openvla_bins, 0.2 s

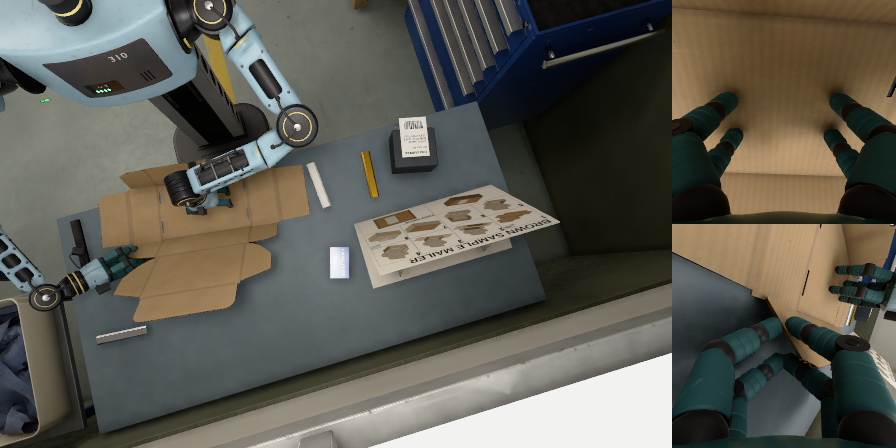R -561 91 1073, 68 -40 61, 45 -43 -78, 0, tips 18 -8 130, 19 9 131, -19 5 129, -19 -6 130. L -356 -62 1108, 0 9 100, 98 -21 2, 76, tips 18 46 131, 19 -46 131, -19 -47 131, -19 46 131. Base. Camera 1110, 0 -13 -99

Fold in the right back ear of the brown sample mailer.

128 127 128 128 128 128 0 127 118 133 129 145 139 129 141 136 128 114 137 128 128 132 128 128 128 173 128 128 128 128 128 128 128 128 128 128 128 128 128 128 128
